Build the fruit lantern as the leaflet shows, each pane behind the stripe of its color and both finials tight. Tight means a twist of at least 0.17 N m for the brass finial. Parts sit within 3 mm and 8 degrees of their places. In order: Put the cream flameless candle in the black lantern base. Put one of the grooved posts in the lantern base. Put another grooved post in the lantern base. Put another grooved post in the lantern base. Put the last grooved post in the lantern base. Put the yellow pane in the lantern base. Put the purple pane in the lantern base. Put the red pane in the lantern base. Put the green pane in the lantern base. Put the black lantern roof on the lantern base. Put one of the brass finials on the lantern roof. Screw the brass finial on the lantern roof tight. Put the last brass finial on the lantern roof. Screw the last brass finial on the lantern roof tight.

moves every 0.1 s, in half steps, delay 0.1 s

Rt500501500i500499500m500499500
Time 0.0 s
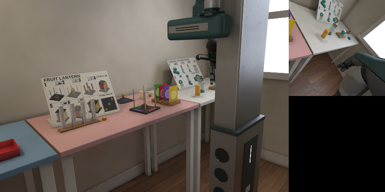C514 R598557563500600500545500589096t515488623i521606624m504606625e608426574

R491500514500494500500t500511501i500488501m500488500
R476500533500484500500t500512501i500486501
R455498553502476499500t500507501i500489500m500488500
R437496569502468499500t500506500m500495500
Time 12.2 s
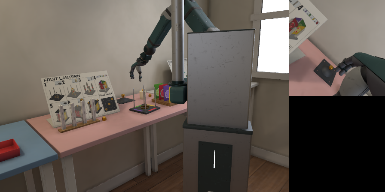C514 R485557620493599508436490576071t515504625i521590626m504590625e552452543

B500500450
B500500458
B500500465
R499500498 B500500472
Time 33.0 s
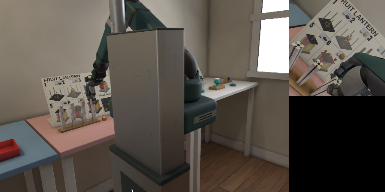C514 R421575547500600500434500575014t515532625i521561626m504561626e486464478

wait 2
R502498499
R500494500
R500484500
R500460500
R502436499
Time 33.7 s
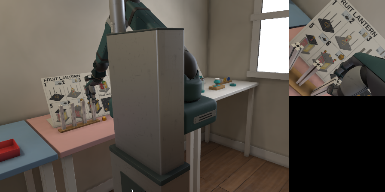C514 R421574547500600500434500575014t515532625i521561626m504561626e486463478

R503416501
R503406501
R500402500
R499400498
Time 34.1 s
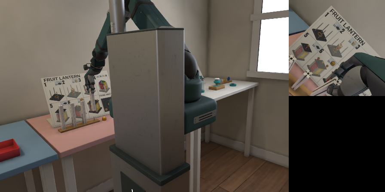C514 R422558547500600500434500575014t515532625i521561626m504561626e491456472

R501402497
R506410495
R517442489500502500500
R526474484
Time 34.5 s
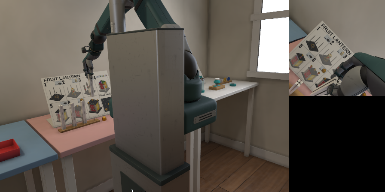C514 R422535546500600500434500575014t515532625i521561626m504561626e498448465

R519492488
Rt502507498
hold
R500500500
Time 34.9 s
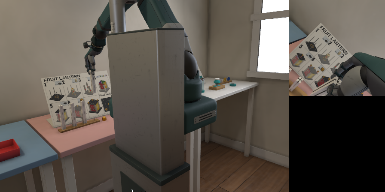C514 R425534544500600500435500576014t516532625i521561626m504561626e500446463

hold
B505500501
B514500504
B525500507
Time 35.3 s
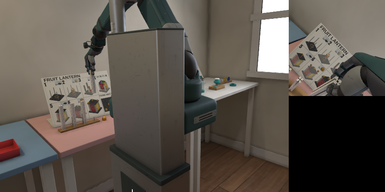C514 R426534544500600500435500576014t516532625i521561626m504560626e500446463

B534500509
B543501511
Rt499507498m500498499 B551501514
B558501514
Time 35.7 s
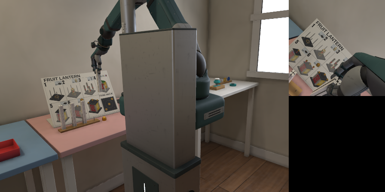C514 R434534551500600500433500575014t516532625i521561626m504560626e510446472

B563501514
B567501515
B569501515
B570501515
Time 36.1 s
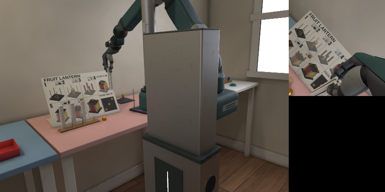C514 R449534564500600500430500572014t515532624i521561626m504561626e528446488

B568501515
B566501515
B562501514
B557501512
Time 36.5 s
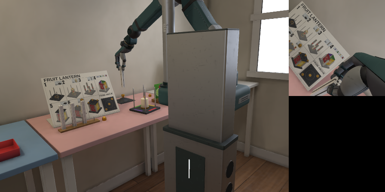C514 R466534582500600500427500568014t515532624i521561626m504561626e551446512

B550501510
B542501509
B533500507
B523500504
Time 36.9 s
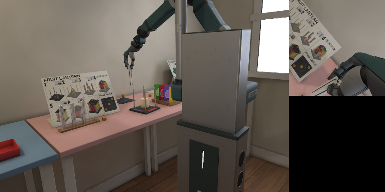C514 R477534593500600500424500565014t515532624i521561626m504561626e563446525

B513500503
hold
hold
hold
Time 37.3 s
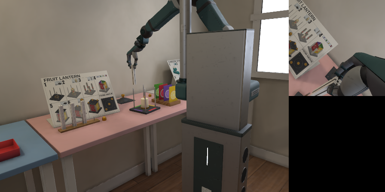C514 R479534596500600500424500565014t515532624i521561626m504561626e565446527

Rt501507499i499495498
hold
hold
hold
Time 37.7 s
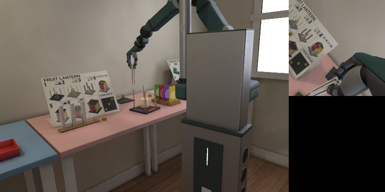C514 R479534596500600500424500565014t515532625i521560625m504561626e565446527

R494512497499498498500
R490524494498496496500
R490524494
R496514497
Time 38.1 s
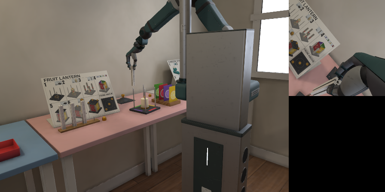C514 R478537595502600499423502564014t515532625i521560625m504561626e563448528

R502506499
R502504499
hold
hold
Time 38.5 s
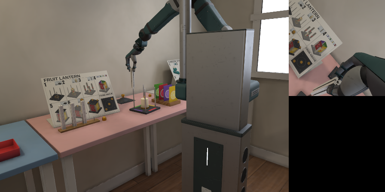C514 R477539595502600499423502564014t515532625i521560625m504561626e562448528

hold
hold
hold
R501500502498500496500
hold
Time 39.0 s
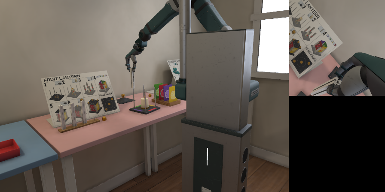C514 R477539595502600499423503563014t515532625i521560625m504561626e562448529

R501504502
R500506500499500498500
R500508500
R500508500
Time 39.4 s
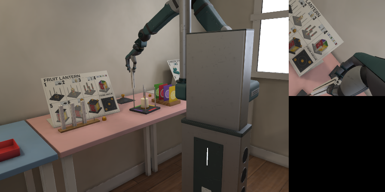C514 R477540595504600498423504563014t515532625i521560625m504561626e562449529

R500508500
R500508500
R500506500
hold
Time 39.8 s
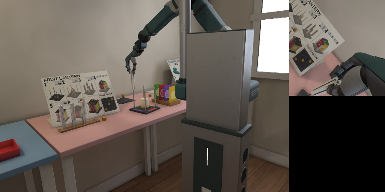C514 R477542595504600498423504563014t515532625i521560625m504561626e561450530

hold
hold
R502506499
R502516499
R500528500
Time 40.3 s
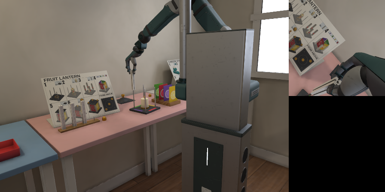C514 R478543595504600498423504563014t515532625i521560625m504561626e560450530

R500540500
R500550500
R500556500
R502560499
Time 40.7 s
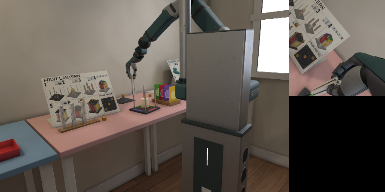C514 R477554595504600498423504563014t515532625i521560625m504561626e557453533

R502562499
R502566499
R499564498
R499552498
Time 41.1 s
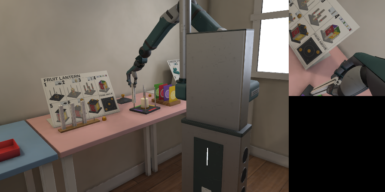C514 R477568595504600498423505563014t515532625i521560625m504561626e553459537

R500538500
R502524499
R502514499
R500508500
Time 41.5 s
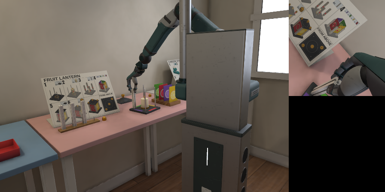C514 R477573595504600498423504563014t515532625i521561625m504561626e551461538

R500504500
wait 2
R500502500t500504499i500498500m500499500
Rt500501500i500500501m500499500
Rt500498500i500502500m500502500
Rt500496500i500504499m500504500
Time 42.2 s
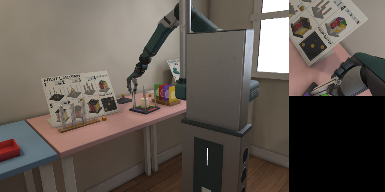C514 R477574595504600498423504563015t515531625i521561626m504561626e550462539

Rt500490499i500511499m500509499
Ri500509500m500509500
Rt500495499
Rt500499500
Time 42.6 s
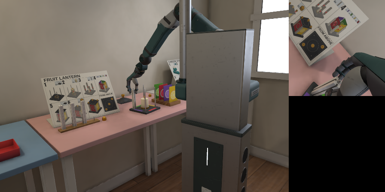C514 R477575595504600498423504563033t515522624i521571625m504570625e550462539

hold
hold
R500476500
R501436502
R494414505502500504500
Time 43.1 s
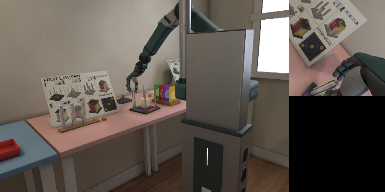C514 R477569595504600498423504563034t515522625i521571625m504571626e552459537

R479420516504500507500
R475448517503500505500
R487478509
R496494502
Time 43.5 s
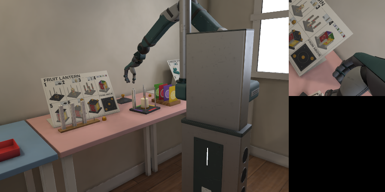C514 R473557598501600500423501564034t515522625i521571625m504571626e554456535

hold
hold
B498500500
B492500499
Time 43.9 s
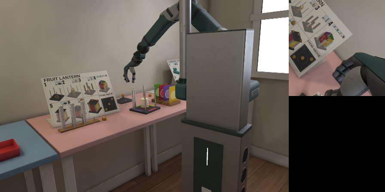C514 R473557598501600500423501564034t515522625i521571625m504571626e554456535

B483500497
B473500494
B464500492
B457500491
